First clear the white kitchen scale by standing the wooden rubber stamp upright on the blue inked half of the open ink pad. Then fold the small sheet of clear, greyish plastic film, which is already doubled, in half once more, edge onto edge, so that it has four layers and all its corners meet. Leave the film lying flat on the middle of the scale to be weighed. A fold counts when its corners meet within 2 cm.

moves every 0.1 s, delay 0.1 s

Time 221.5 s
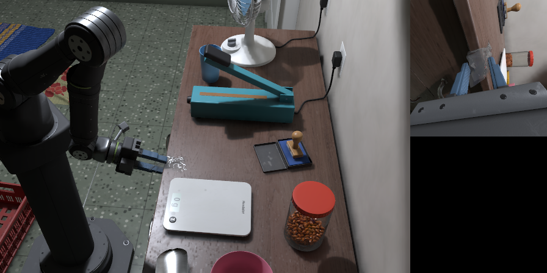C544 R471738462595532495532405499037

R502502499500500504500
R502502499500500504500
R502502500500500504500
R501502500500500504500
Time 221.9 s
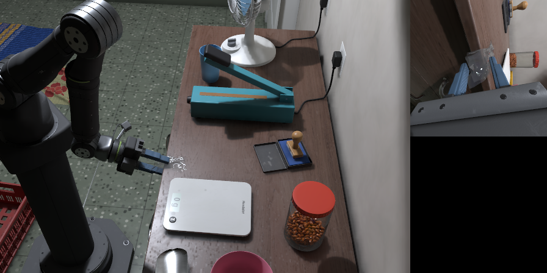C544 R472739462593537495537407498042

R501501500500500503500
hold
hold
R499500500500500498500
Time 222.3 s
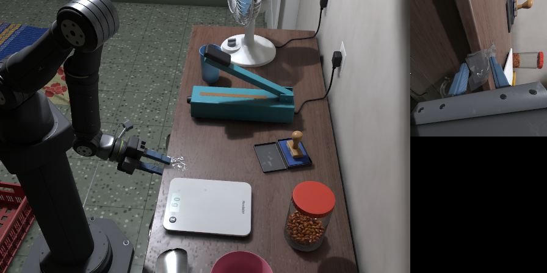C544 R472739462591541495541409498042

R499501500500500497500
R499503500500500497500
R500504500500500497500
hold
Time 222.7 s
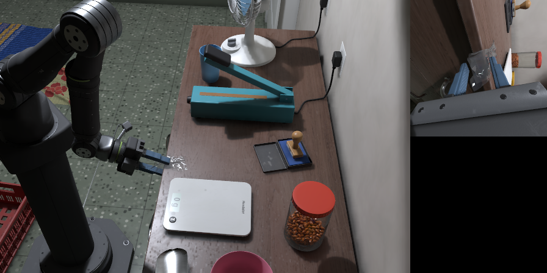C544 R472739462592538495538408498043

R499503500500500499500
R499503500500500497500
R498503500499500494500
R498503500499500492500
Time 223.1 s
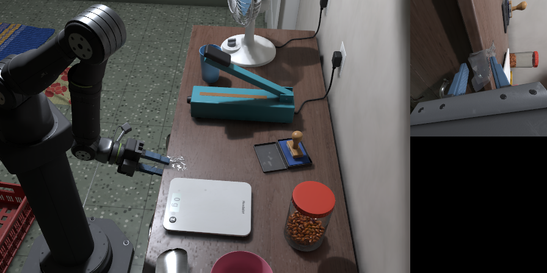C544 R472740462594534495533406498043

R497503501500500491500
R497503501500500491500
R497503500499500492494
R498503500499500493500
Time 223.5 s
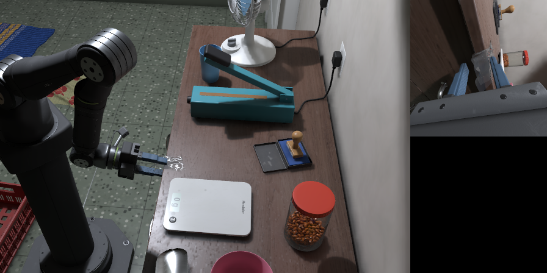C544 R471740462598520495520402499043

R498503501500500495489
R499502501
R499502501500500501488
R498503500500500503500
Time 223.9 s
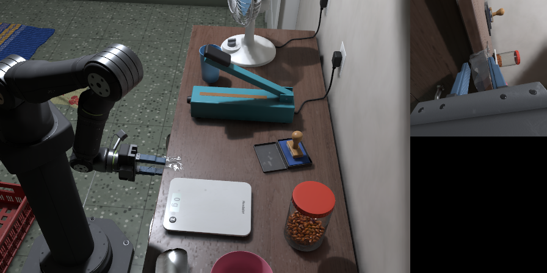C544 R471739462599511495511401499035

R498504500500500505491
R498503501501500505493
R498505501501500506500
R499504501500500506500
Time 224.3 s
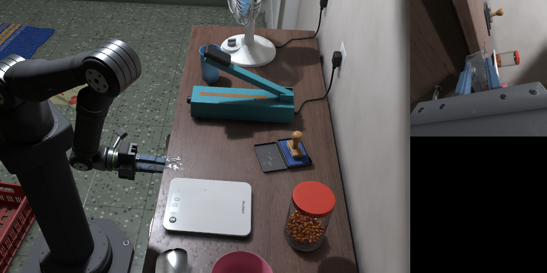C544 R471738462599512495512401499025

R499502500500500506500
hold
hold
hold
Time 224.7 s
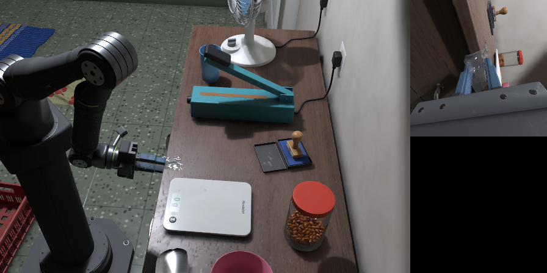C544 R471738462598517495517401499025

R499503501500500502500
hold
hold
hold
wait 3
